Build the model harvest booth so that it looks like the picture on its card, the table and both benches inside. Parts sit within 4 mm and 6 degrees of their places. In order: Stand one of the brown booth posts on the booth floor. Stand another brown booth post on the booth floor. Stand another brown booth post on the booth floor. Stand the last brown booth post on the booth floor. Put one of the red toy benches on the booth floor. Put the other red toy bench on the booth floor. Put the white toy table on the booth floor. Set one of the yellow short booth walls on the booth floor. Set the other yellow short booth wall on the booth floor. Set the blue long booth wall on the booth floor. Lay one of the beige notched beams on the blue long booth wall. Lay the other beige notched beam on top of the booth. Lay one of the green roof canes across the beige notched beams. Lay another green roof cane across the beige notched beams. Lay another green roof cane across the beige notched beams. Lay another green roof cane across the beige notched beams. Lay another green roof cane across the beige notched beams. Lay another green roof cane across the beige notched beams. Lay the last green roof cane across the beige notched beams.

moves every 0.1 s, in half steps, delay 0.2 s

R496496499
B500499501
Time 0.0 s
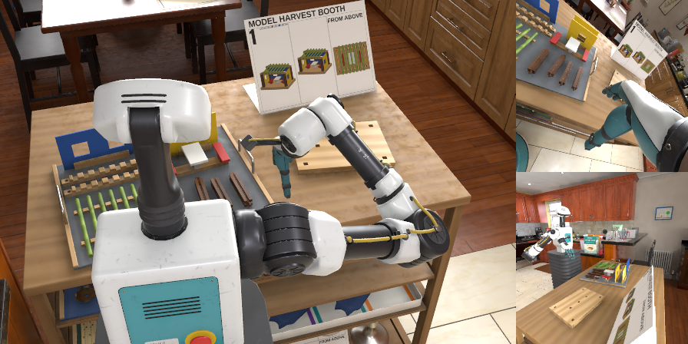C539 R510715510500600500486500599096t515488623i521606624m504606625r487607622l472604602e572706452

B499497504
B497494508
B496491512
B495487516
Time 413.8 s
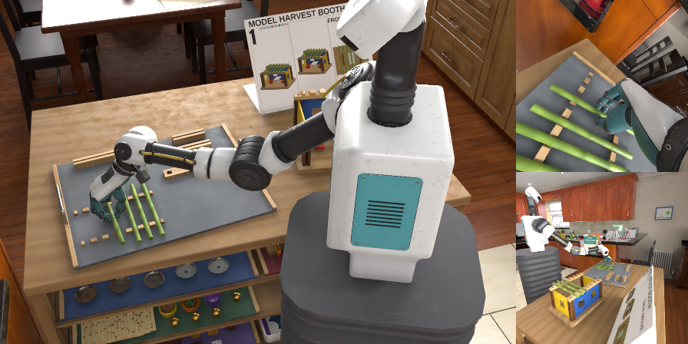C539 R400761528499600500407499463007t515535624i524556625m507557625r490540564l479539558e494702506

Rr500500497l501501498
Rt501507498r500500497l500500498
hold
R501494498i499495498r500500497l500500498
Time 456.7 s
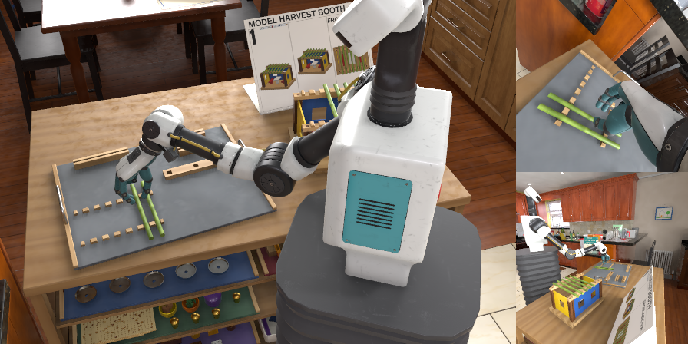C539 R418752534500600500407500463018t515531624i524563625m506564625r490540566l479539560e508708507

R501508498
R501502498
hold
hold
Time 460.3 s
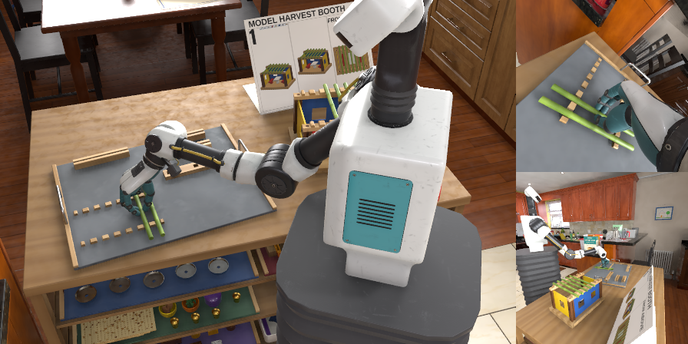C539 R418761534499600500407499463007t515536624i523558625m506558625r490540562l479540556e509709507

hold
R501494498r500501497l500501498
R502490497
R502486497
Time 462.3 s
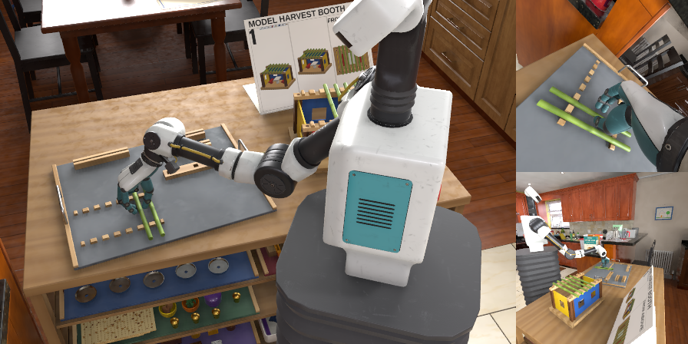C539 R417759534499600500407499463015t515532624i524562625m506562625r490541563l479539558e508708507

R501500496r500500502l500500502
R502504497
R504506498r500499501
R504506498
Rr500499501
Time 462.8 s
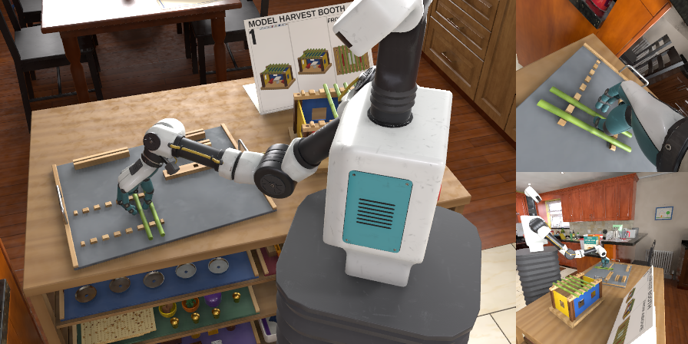C539 R417760534499600500407499463016t515531624i524562625m506562625r490541565l478539559e508709507

R501500498
hold
hold
hold
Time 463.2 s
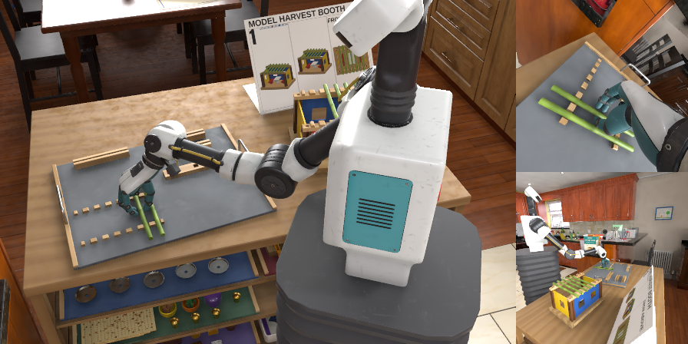C539 R418761534499600500407499463016t515531624i524562625m506562625r490540566l478539560e508709507

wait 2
R504498498t500504500i500495500m500495500
R504500498
R503500500t500504500i500495500m500495500
Rt500502500i500494500m500495500
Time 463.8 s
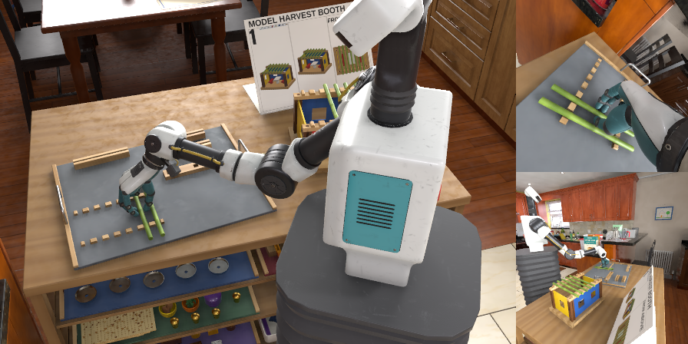C539 R418761534499600500407499463010t515534624i524559626m506559625r490540566l478539560e509709507

R501500498501500498500i500498499m500498499
Rt501506498i499497498m500497498r500501498l501500499
R504502498t501511497i499496498m500496498r500500497l501500497
hold
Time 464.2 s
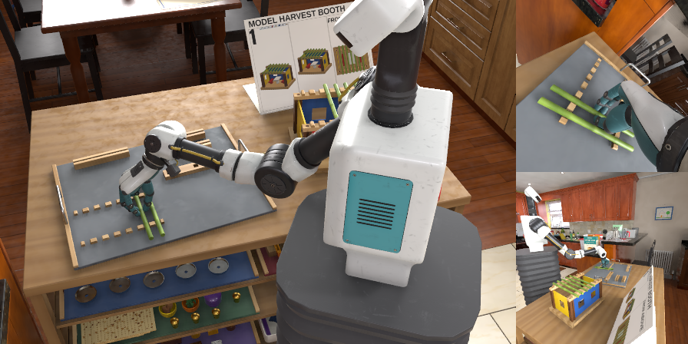C539 R418761534500600500407500463008t515534624i524557625m507557625r490540565l479539559e508708507

Rm499495498r500500497l501500497
Ri499495498r500500497
R504498498l500500498
R504496498r500500497l500500498
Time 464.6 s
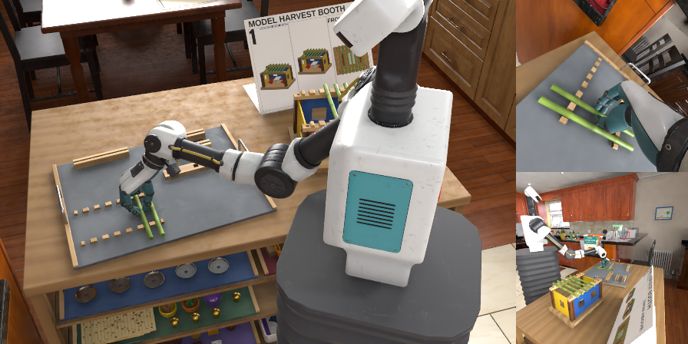C539 R418761534500600500407500463007t515535624i524557625m506557625r490540562l479539556e508708507

R504490498
R504484498r500501497l500501498
R502482497
R498486496
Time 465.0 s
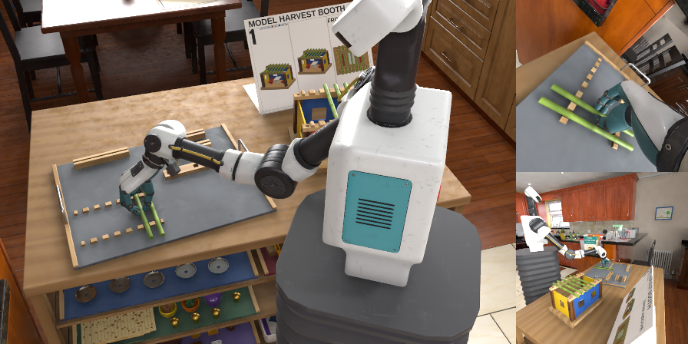C539 R418760534500600500407500463007t515535624i524557625m506557625r490540559l479540554e509709507

R491490493r500501498l500501498
R486494492
R485496490
R488498493r500502499l500501500
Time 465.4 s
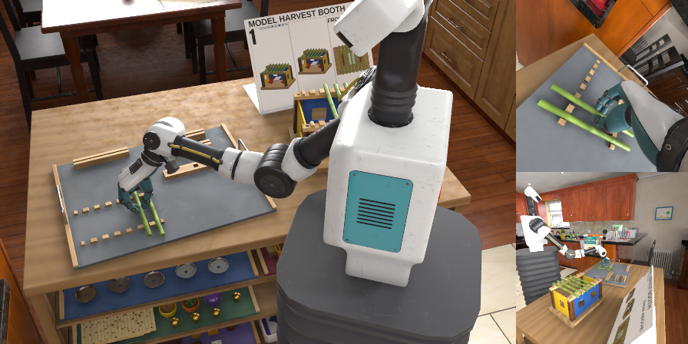C539 R417759534500600500407500463007t515535624i524557625m506557625r490541557l478541551e507708506

R494500495
hold
hold
R501498498
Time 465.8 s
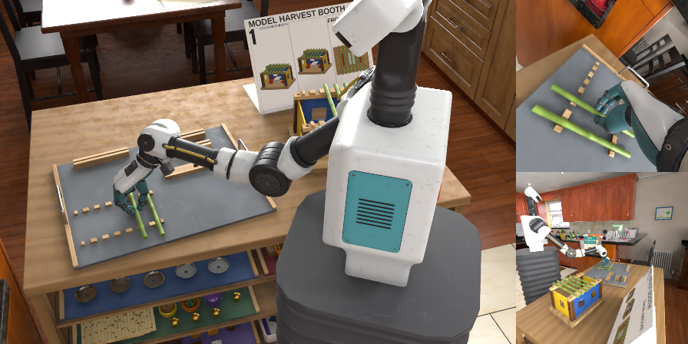C539 R415759533500600500407500463007t515535624i524557625m506557625r490543556l478542551e505706506

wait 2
Rt500507498i499496499m500497499
Rt500502500i500499500m500499500
Rt500499500i500501500m500501500
Rt500497500i500503500m500503500
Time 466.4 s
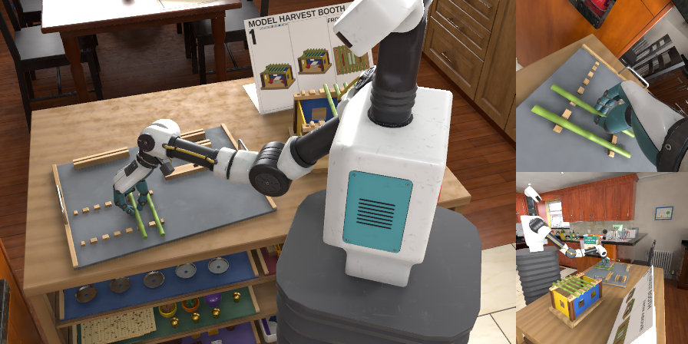C539 R415759533500600500407500463007t515535624i524557625m506557625r490543556l478542551e505706506

Rt500497500i500504500m500504500
hold
Rt500499500i500502500m500503500r500498502l500499502
Rr500499504
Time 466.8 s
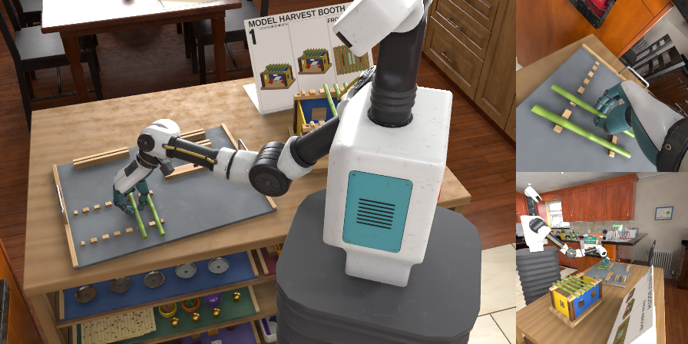C539 R415759533500600500407500463014t515532625i524560625m506560626r490543556l478542551e505706506

Ri500501500r500497504l501498505
R502500497r500499505l500499503
R502502497t500506500i500495500m500494500r500499507l501498506
hold
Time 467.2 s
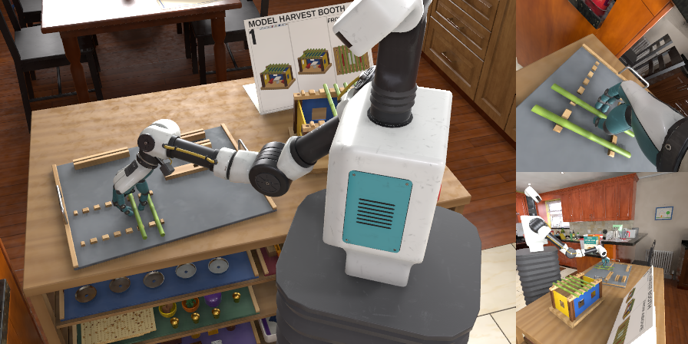C539 R415759533500600500407500463016t515531625i524562625m506563626r490541560l478540555e505707506

R502496497t500506500i499494500m500494500
Rt500502499i499498499m500499499
Rt501507498i499497499m500497498r500500499l500501499
Rt501510497r500500497l501500497
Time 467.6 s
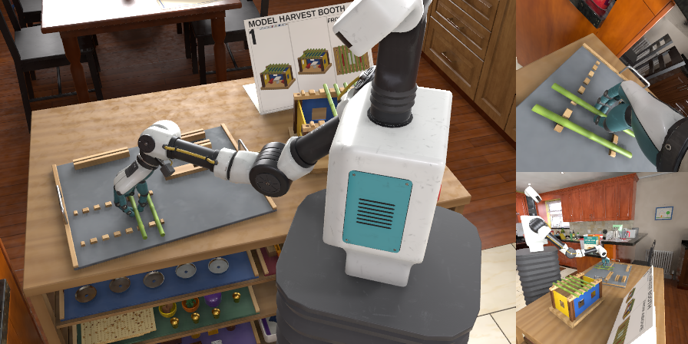C539 R415760533500600500407500463009t515534625i524558626m506558626r490540566l479539560e506707506

Ri499496499m500496498l501500497
Rr500500497l501500497
Rr500500497l500500497
Rr500500497
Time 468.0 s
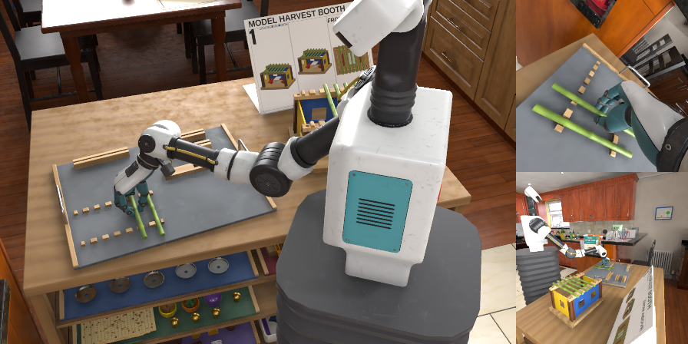C539 R415760533500600500407500463008t515535625i524558626m506558625r490540563l479539557e506707506

hold
Rr500501497l500501498
hold
hold
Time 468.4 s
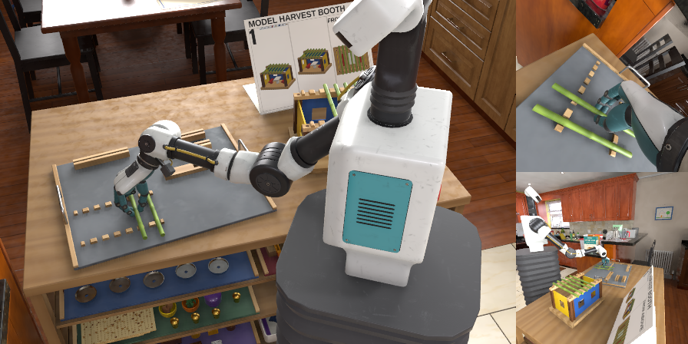C539 R415760533500600500407500463008t515535625i524558626m506558625r490541559l479540553e506707506

hold
R501494498r499501499l500501499
R501490498
R501486498
R503482500
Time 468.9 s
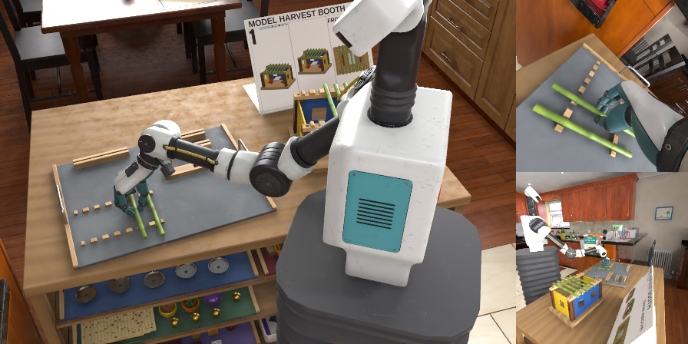C539 R415760533500600500407500463008t515535625i524558626m506558625r490541558l479541552e506707506

R504476501
R512470507
R519464515500498500500
R527456521
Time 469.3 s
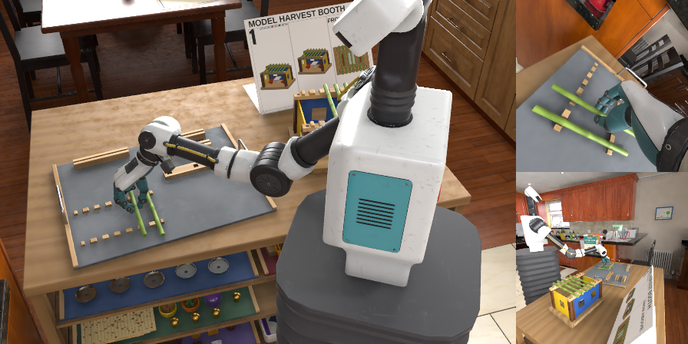C539 R415756533500600500407500463008t515535625i524558626m506558625r490542558l478541552e507707507

R533450526500496500500
R542450534500496500500
R548452539500494500500
R552454544498494499500
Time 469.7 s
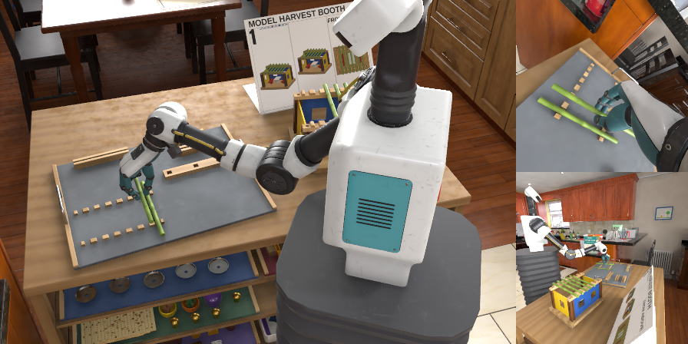C539 R421747539500600500408500461008t515535625i524558626m506558625r490542558l478541552e512709512

R553456545498494499500
R553462545500492500500
R553462545500492500500
R553464545498492499500
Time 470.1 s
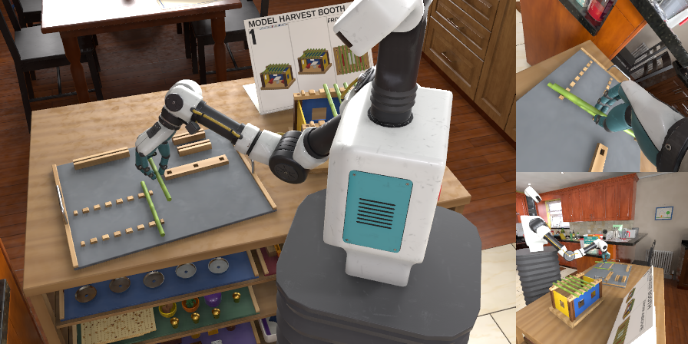C539 R432738549500600500409500458008t515535625i524558626m506558625r490542558l478541552e521708524

R552464547500492500500
R552464550500492500500
R555464549500494500500
R554462548500494500500
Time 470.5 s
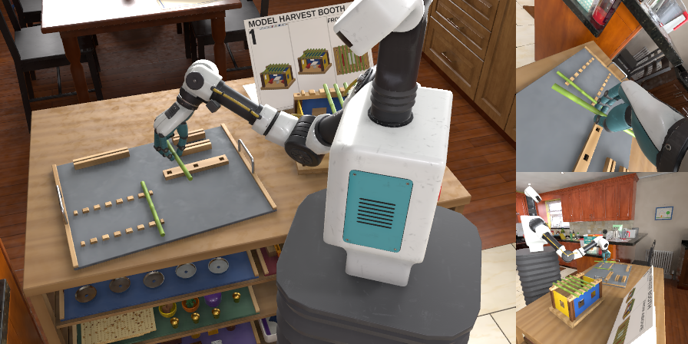C539 R445730561500600500413500451008t515535625i524558626m506558625r490542558l478541552e530704536

R552460547500492500500
R552460544498492499500
R553464542498494499500
R545468536500494500500
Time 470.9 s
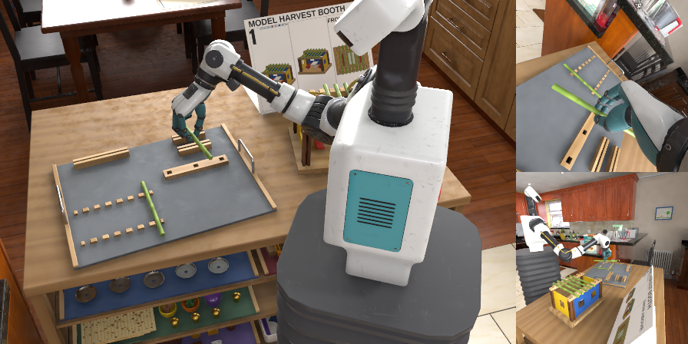C539 R456723571500600500415500447008t515535625i524558626m506558625r490542558l478541552e541696547

R534474527500496500500
R523480519500496500500
R514488511
R507492503
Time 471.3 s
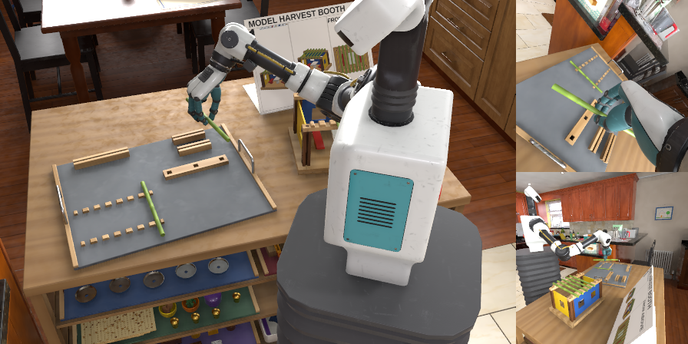C539 R464718578500600500417500444008t515535625i524558626m506558625r490542558l478541552e548689553

hold
R500496497
hold
B500500499
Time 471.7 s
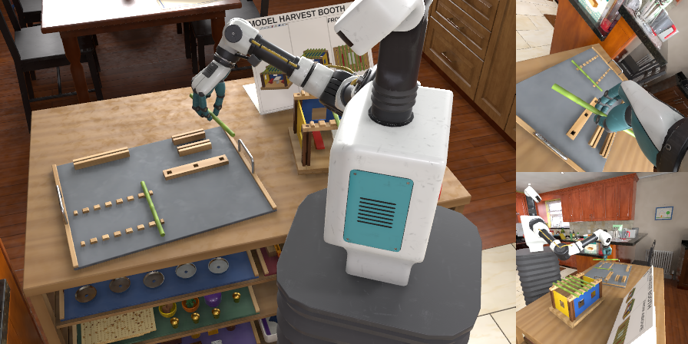C539 R465717579500600500417500444008t515535625i524558626m506558625r490542558l478541552e548688554

Rt500508497m500497499r500501500 B500500492
B500500480
B500500465
B500500453
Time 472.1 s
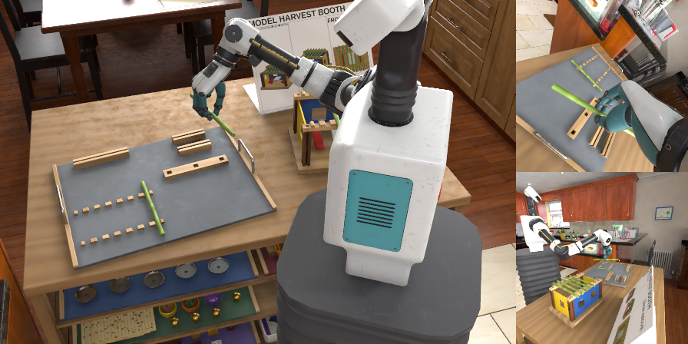C539 R467717580500600500416500445008t515536624i524558626m506558625r490542558l478541552e551689553

B500500442
B500500434
B500500430
B500500429
